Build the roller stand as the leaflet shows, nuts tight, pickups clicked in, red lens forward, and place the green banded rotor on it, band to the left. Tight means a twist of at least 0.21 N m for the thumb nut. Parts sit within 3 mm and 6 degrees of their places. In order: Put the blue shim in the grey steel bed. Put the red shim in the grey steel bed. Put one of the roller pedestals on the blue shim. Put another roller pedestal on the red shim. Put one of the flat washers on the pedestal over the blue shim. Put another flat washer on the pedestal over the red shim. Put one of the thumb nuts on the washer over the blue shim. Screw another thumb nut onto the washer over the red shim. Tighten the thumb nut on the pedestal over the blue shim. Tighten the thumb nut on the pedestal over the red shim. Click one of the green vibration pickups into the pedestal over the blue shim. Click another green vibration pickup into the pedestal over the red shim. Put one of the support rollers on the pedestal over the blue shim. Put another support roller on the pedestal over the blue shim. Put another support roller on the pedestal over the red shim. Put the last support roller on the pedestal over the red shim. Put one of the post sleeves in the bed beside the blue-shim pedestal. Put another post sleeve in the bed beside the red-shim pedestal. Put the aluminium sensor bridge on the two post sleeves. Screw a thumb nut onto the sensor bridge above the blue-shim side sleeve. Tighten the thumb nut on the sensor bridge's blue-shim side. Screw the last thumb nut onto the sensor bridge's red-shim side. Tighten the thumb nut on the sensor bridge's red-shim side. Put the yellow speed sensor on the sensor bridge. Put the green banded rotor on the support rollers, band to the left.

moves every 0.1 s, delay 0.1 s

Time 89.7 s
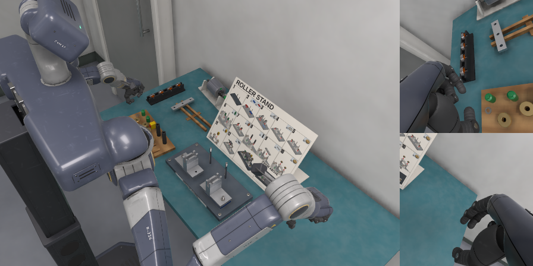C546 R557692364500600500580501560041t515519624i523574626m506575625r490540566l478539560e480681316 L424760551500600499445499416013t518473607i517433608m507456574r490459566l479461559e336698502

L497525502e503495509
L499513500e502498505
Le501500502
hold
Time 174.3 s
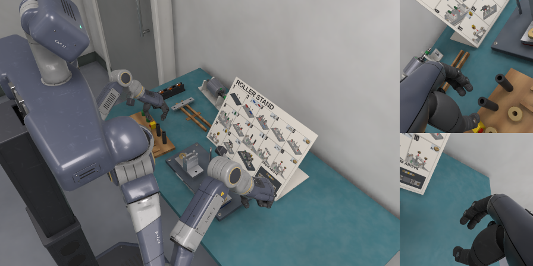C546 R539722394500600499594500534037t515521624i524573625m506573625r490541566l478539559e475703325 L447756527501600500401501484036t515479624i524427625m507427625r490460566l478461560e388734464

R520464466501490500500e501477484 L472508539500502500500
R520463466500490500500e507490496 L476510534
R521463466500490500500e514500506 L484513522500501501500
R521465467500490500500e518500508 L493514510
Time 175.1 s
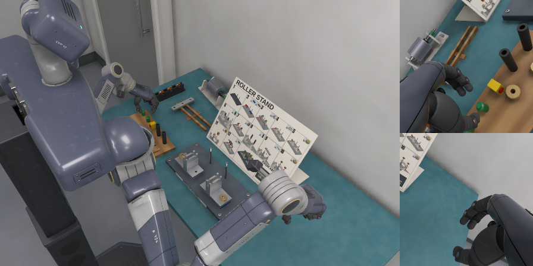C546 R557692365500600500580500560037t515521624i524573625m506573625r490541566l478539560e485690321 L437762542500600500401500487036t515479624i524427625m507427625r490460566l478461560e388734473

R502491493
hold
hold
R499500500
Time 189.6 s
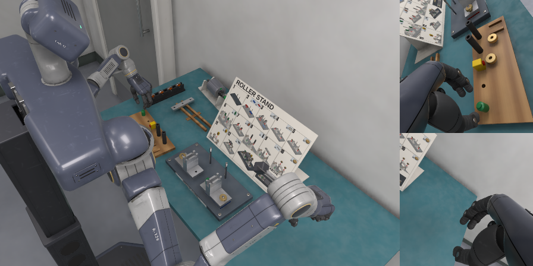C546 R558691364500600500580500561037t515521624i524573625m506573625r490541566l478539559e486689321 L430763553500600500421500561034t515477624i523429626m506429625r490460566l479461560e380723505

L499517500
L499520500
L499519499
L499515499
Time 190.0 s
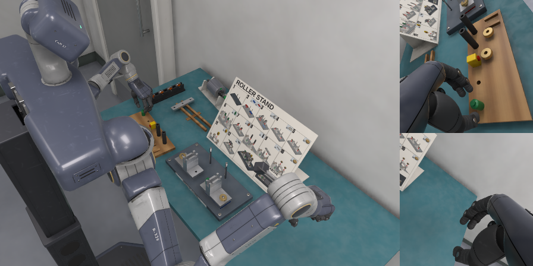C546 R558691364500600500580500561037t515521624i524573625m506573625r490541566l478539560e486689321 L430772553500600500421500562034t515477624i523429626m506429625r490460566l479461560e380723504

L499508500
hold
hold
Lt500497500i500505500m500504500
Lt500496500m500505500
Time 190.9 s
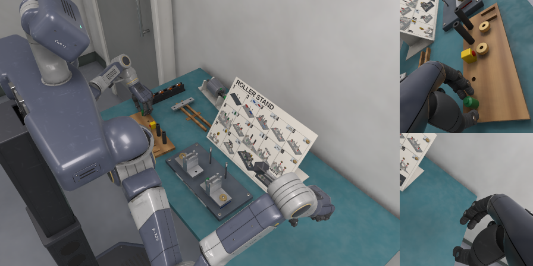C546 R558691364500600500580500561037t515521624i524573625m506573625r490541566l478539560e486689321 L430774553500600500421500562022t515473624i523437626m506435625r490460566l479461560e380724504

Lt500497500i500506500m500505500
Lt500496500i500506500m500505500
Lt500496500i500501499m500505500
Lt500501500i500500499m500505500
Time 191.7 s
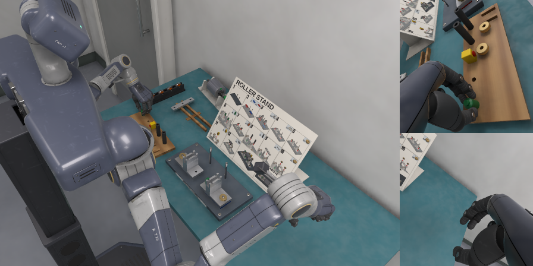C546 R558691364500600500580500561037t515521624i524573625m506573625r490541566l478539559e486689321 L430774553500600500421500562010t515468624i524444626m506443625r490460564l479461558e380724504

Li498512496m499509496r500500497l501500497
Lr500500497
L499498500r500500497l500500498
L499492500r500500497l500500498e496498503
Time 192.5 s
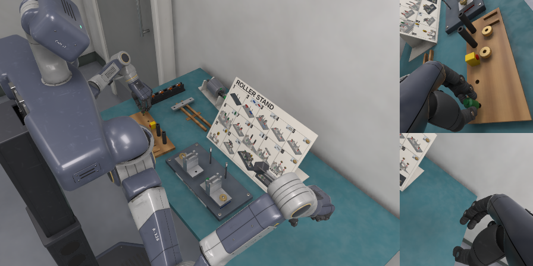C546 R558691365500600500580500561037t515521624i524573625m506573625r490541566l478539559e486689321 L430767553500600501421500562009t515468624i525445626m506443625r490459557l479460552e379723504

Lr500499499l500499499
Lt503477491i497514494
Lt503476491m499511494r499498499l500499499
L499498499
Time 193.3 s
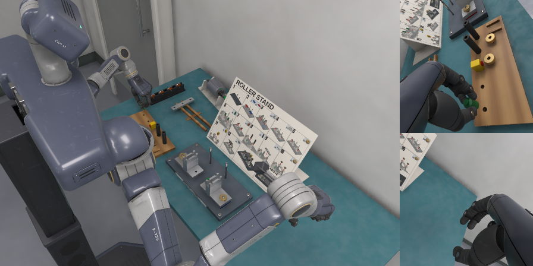C546 R558691365500600500580500561037t515521624i524573625m506573625r490541566l478539560e486689321 L432761551500600500423500564008t515468624i525445626m506443625r490457556l478458551e379722506

L517463475500513500500t504475490i496514494m499512494e498492512
L521472468499517500500t505473489i496515493e493488516
L522484465499519501500m500512494e493486517
L524493465499519500500i495515493e496485518
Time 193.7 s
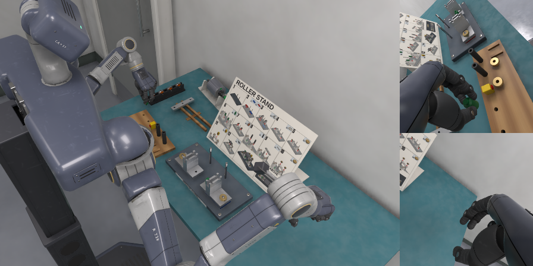C546 R558691364500600500580500561037t515521624i524573625m506573625r490541566l478539560e486689321 L440746540500600501439499579007t515467624i525446625m505443625r490457556l478458551e378718511

L524498465499519500500e498483519
L524500464499519500500e503482520
L524500464499519499500e510482520
L524500464499519499500e517485518
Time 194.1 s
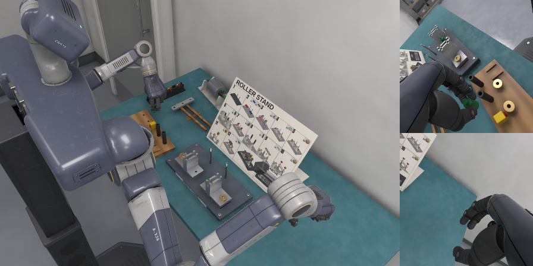C546 R558691364500600500580500561037t515521624i524573625m506573625r490541566l478539560e486689321 L450745524499600500464499593008t515467624i524445626m506443625r490457556l478458551e379711520

L524500464499519500500e525490513
L524500464500519500500e531494508
L524500464500519499500e534495505
L524500465499519499500e537494504
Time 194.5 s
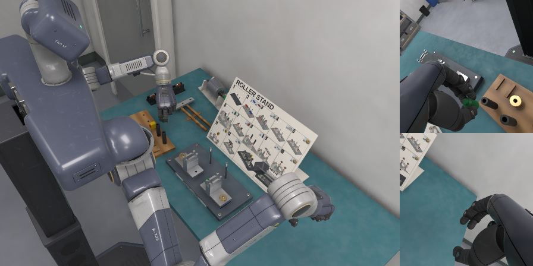C546 R558691364500600500580500561037t515521624i524573625m506573625r490541566l478539560e486689321 L463746506499600500496500600008t516467624i524445626m506443625r490457556l478458551e392707524

L523499465499519500500
L523499465500519500500
L524500465500519499500
L524500464499519499500
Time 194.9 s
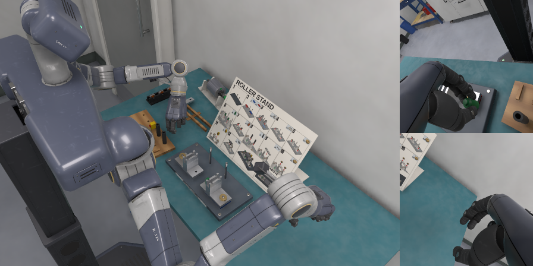C546 R558691364500600500580500561037t515521624i524573625m506573625r490541566l478539559e486689321 L474746491499600500525500597008t516467624i524445626m506443625r490457556l478458551e410704523

L523499464499519500500
L523499465500519500500e545485486
L523501465500519499500e545484482
L523505466500519499500e543487476
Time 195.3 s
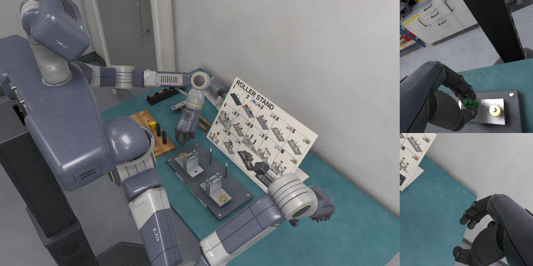C546 R558691364500600500580500561037t515521624i524573625m506573625r490541566l478539560e485689321 L483746477498600500548501587008t516467624i524445626m506443625r490457556l478458551e430698517

L520517469500516499500e538493472
L516528475500513499500
L508529486500508499500
L502523495
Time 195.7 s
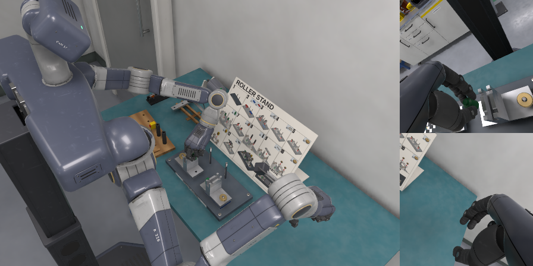C546 R558691364500600500580500561037t515521624i524573625m506573625r490541566l478539560e485689321 L492756464499600500568501574008t516467624i524445626m506443625r490457556l478458551e442697505

L499513500
hold
L498499501500500500500
L498499500t503474490
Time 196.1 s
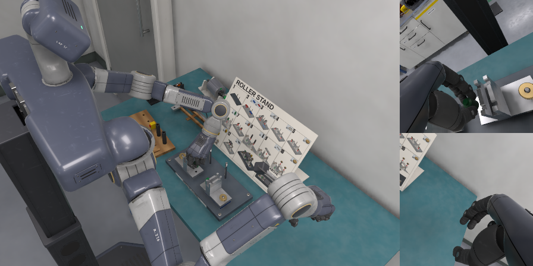C546 R558691364500600500580500561037t515521624i524573625m506573625r490541566l478539560e485689321 L492759465499600500568501574008t516467624i524445626m506443625r490457556l478458551e442698504

L499500500
L498504500498500499500
L497508501497500498500
L497510502
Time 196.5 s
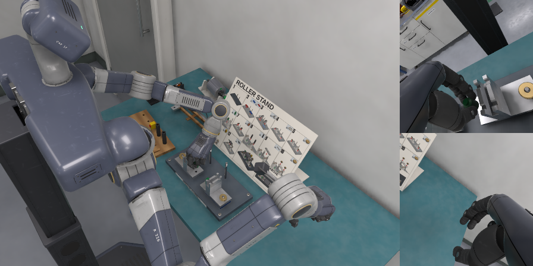C546 R558691364500600500580500561037t515521624i524573625m506573625r490541566l478539560e485689321 L492761464500600498568501574008t515467624i523445626m506443625r490457556l478458551e441699504

L498510501
L498507500
hold
hold
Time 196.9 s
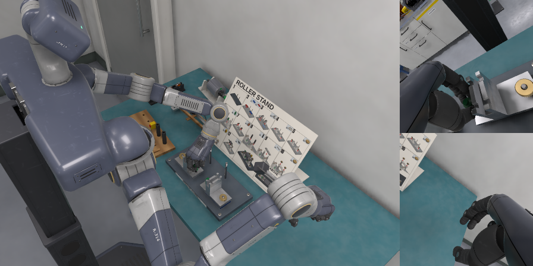C546 R558691364500600500580500561037t515521624i524573625m506573625r490541566l478539560e485689321 L491765465500600497568502573008t515467624i523445626m506443625r490457556l478458551e441700503

hold
hold
hold
L499504501499501500500
L499508501498501499500
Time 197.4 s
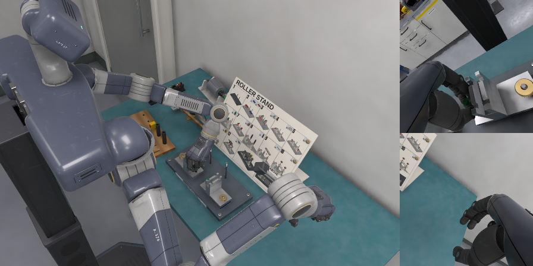C546 R558691364500600500580500561037t515521624i524573625m506573625r490541566l478539559e486689321 L492766465500600497568502573008t515467624i523445626m506443625r490457556l478458551e441700503

L499511501
L498510501
L498506500
hold
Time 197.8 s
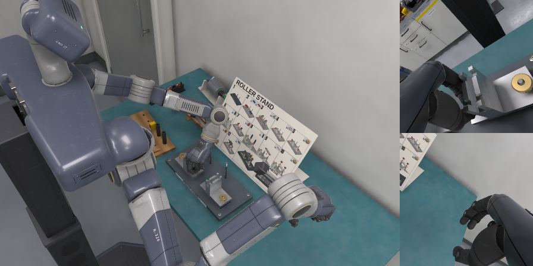C546 R558691364500600500580500561037t515521624i524573625m506573625r490541566l478539560e486689321 L491768465501600496568502573008t515467624i523445625m506443625r490457556l478458551e441701502

hold
hold
L499501501
L499499501
L499497501
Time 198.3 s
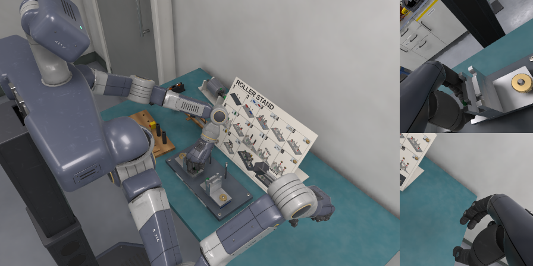C546 R558691364500600500580500561037t515521624i524573625m506573625r490541566l478539560e486689321 L492768465501600496568502573008t515467624i524445626m506443625r490457556l478458551e441701502

L499495501
hold
hold
Lt502481493i497513495m499510495
Lt501493498i499504498m500504498
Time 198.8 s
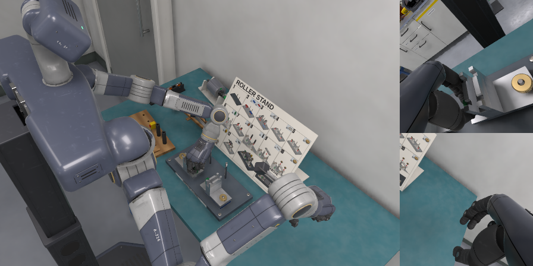C546 R558691364500600500580500561037t515521624i524573625m506573625r490541566l478539560e486689321 L492768465501600496568502573009t515467624i524444626m506442626r490457556l478458551e441702502

Lt500501500i500499500m500499500
Lt500502500i500498500m501498500
Lt500503500i500498500m500497500
Lt500504499i499497499m500497499
Lt500511500i500485499m500488499r500502504l500501504
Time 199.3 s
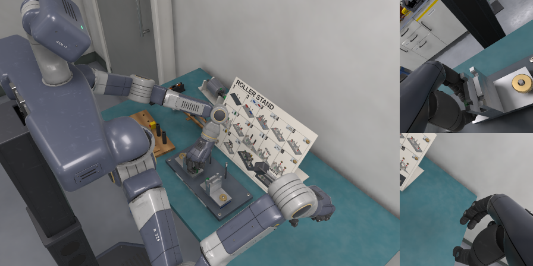C546 R558691364500600500580500561037t515521624i524573625m506573625r490541566l478539560e485689321 L492767465501600496568502573016t515470624i524440626m506438626r490457556l478458551e441701502

Lt500507500i500487499m500490499r500501504l500501503
Li500492500r500502507l501502506
Ll501500503
Lr500500503l500500503
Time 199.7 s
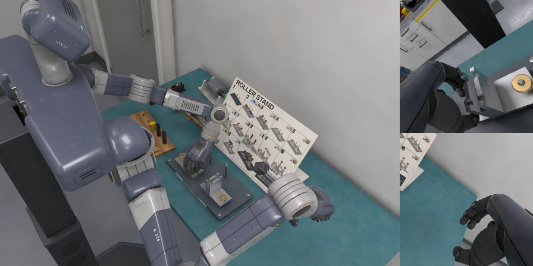C546 R558691364500600500580500561037t515521624i524573625m506573625r490541566l478539559e486689321 L492767465501600496568502573034t515477624i523428625m506428625r490460563l478460557e441701502

Lr500500502l500500502
Lt500500501r500500502
hold
L498498500r500500501l501500501
L498490500e502495504
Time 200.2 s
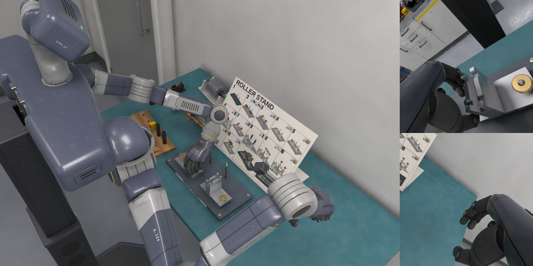C546 R558691364500600500580500561037t515521624i524573625m506573625r490541566l478539559e486689321 L492767465501600496568502573034t515478625i523429625m506428625r490460565l478460559e441701503

L498481500l501501501e501492507
L499472500
L499467500
L498464500
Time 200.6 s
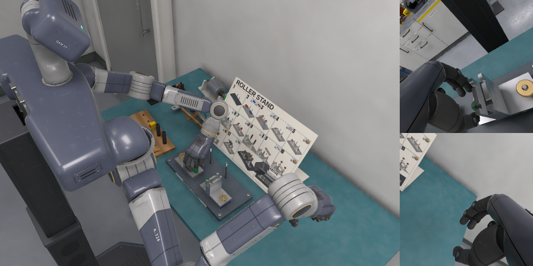C546 R558691364500600500580500561037t515521624i524573625m506573625r490541566l478539560e485689321 L492758465501600496568502573034t515478625i523429625m506428625r490460566l479461560e441698506

L498465500
L499470501
L498477500
L498487500e503493503
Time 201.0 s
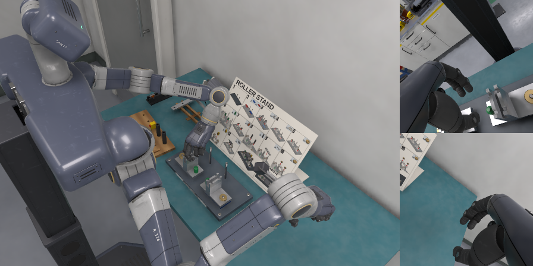C546 R558691364500600500580500561037t515521624i524573625m506573625r490541566l478539559e485689321 L492744465501600496568502573034t515478625i523429625m506428625r490460566l479461560e441695509

hold
hold
L499499500
hold
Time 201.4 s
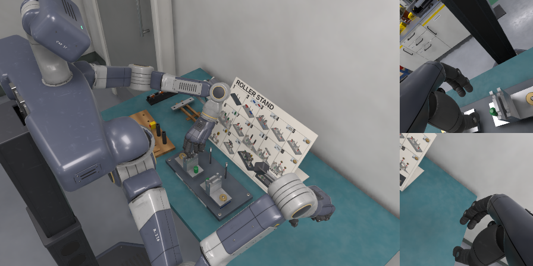C546 R558691364500600500580500561037t515521624i524573625m506573625r490541566l478539560e486689321 L492742465501600496568502573034t515478625i523429625m506428625r490460566l479461560e441693509

hold
B503502500
B511508500
B522517500
B533525500
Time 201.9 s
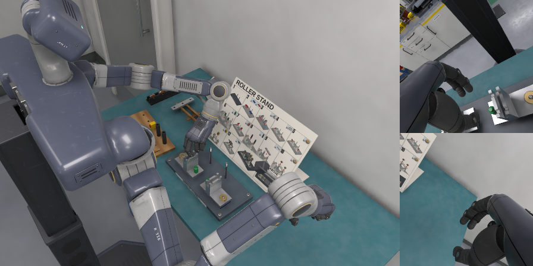C546 R559691368500600501580500560037t515521624i524573625m506573625r490541566l478539560e487689326 L493742469501600496569502573034t515477625i523429625m506428625r490460566l479461560e443693515

B541530500
B546534500
B548536500
B546535499
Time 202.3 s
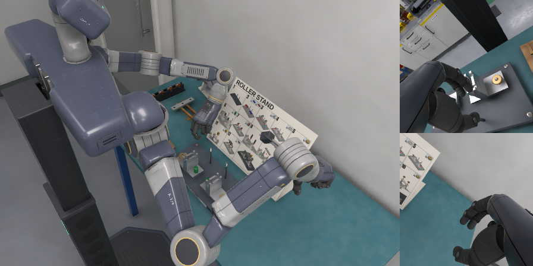C546 R568691397500600500579500561037t515521624i524573625m506573625r490541566l478539560e494689350 L501743498501600495568503573034t515477625i523429625m506428625r490460566l479461560e449693538

L497498496500500500500 B541531499
B534525500
L497499497 B524517500
B512509500
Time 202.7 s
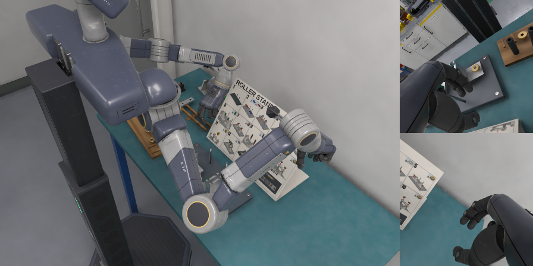C546 R572691413500600500580500560037t515521624i524573625m506573625r490541566l478539559e499689367 L506743513501600495569503573034t515477625i523429625m506428625r490460566l479461560e455694556

hold
hold
hold
hold
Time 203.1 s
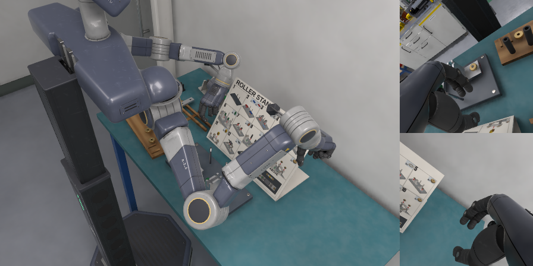C546 R571691410500600501580500560037t515521624i524573625m506573625r490541566l478539559e499689368 L505742511501600496569502573034t515477625i523429625m506428625r490460566l479461560e455694557

hold
hold
hold
hold
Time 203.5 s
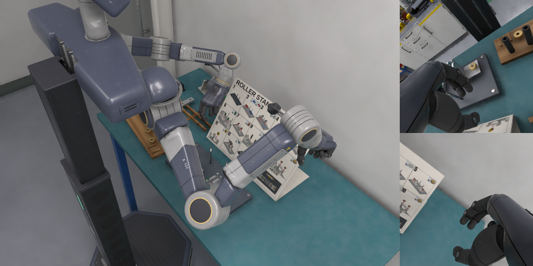C546 R572691412500600500580500561037t515521624i524573625m506573625r490541566l478539559e499689368 L506742513501600495568503573034t515477625i523429625m506428625r490460566l479461560e455694557

R497499498
R498499500 Lt500502500i500498501m500501500
Lt500509501i499489502m499511494
L499500502t500522501i496477501m499524477
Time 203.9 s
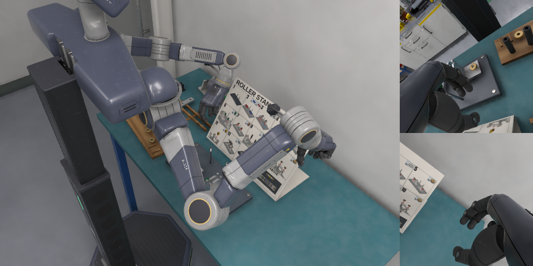C546 R572691412500600500580500560037t515521624i524573625m506573625r490541566l478539560e499689368 L505742512501600496569503573037t515480625i523424627m506432623r490460566l479461560e455694557

Lt500529499i495472498m500523462
Lt500525497i494478496m501515460
Li495489497m501503478
Lm500502492
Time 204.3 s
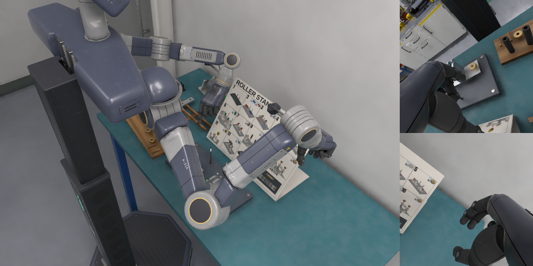C546 R572691412500600500580500560037t515521624i524573625m506573625r490541566l478539560e499689368 L505742513501600496569503573071t515511623i516394624m506456578r490460566l479461560e455694557

Lm500500496
Lt500499500i500501500
L494500504500498500500t500491502i500508502
L488502510500494500500t500486501i500512501
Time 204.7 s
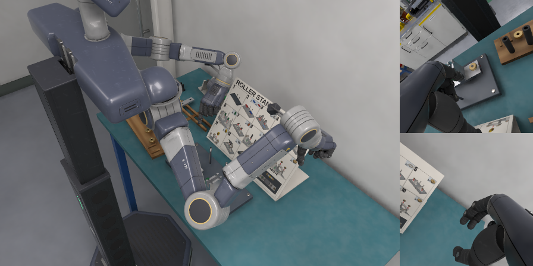C546 R572691412500600500580500560037t515521624i524573625m506573625r490541566l478539559e499689368 L505742513501600496568503574066t515509624i515400625m506456575r490460566l479461560e454694557

L480504519500489500500t500486501i500510500
L472506527500485500500t500489500i500506499
L467507532499482500500t500489500i500509499e453518522
L466507532499481501500t500488500i500511500e450516518
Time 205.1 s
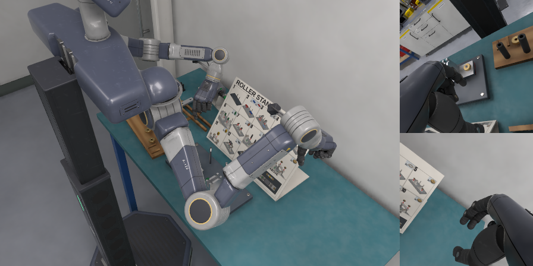C546 R572691412500600500580500560037t515521624i524573625m506573625r490541566l478539560e499689368 L493745526502600495547503588040t515491625i515415625m506456575r490460566l479461560e438701566

L466507532500481501500t500490500i500511500
L467507532500481501500t500491500i500512500
L467507532500482501500t500492500i500512500
L467507532500482501500t500491500i500512500e452512499
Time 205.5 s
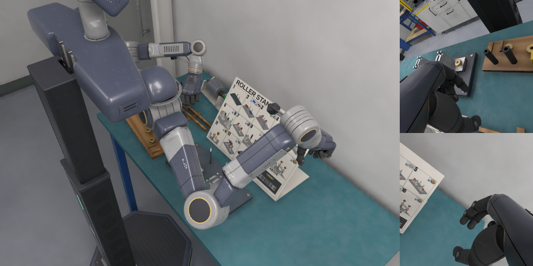C546 R572691412500600500580500560037t515521624i524573625m506573625r490541566l478539560e499689368 L479749540502600496521504598021t515479625i515430626m506456575r490460566l479461560e415709569

L466507533500481501500t500490500i500506500e454509496
L466507533500481501500t500496500i500504500e454503497
L466507533500482501500e456498497
L467507533500482501500t501493498i501510498m500500498r500500499l500500499e460500493
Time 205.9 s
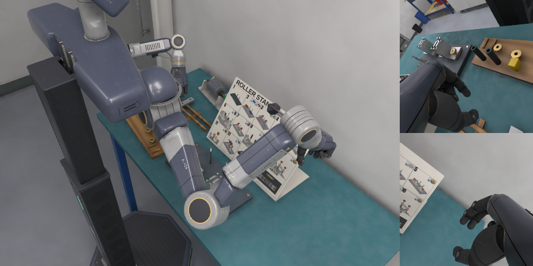C546 R572691412500600500580500560037t515521624i524573625m506573625r490541566l478539559e499689368 L466751552502600496496504600013t515473625i516435626m506456575r490460566l479461560e394711568

L467507533500481501500t500499499i500502499m500500499r500500501l500499500e464503487
L467507532499481501500t500499500i499499500e468504484
L467507532500482501500m500500501e471503484
L467507532500482501500e475502485
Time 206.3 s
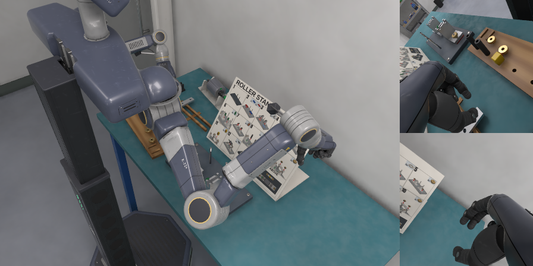C546 R572691412500600500580500560037t515521624i524573625m506573625r490541566l478539560e499689368 L451755569503600496465504593010t515471624i515437625m506456574r490460567l479460560e379712561

L467507532500482501500r500500499l500501500e478501486
L467507532500482501500i500499500e481500487
L474510525500486501500e487500490
L486514514500492500500
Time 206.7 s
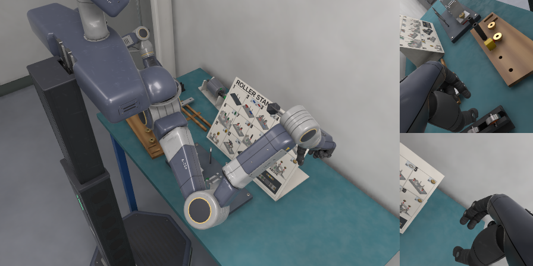C546 R571691412500600500580500560037t515521624i524573625m506573625r490541566l478539559e499689368 L439758580503600496445505583010t515471624i515436625m506456574r490460566l478461560e371713555

L494513505501497500500
hold
hold
L500499499500500500500
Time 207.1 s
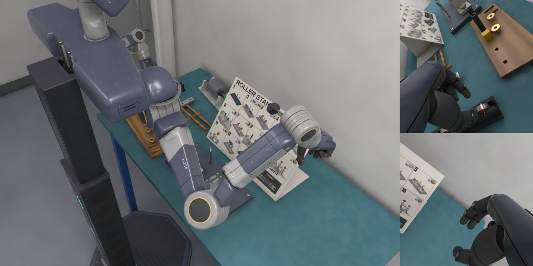C546 R572691412500600500580500560037t515521624i524573625m506573625r490541566l478539559e499689368 L438762581503600497443504582010t515471624i515436625m506456574r490460566l478461560e371713554

hold
L500503500
L500509501
L501514501
L501518500499500500500
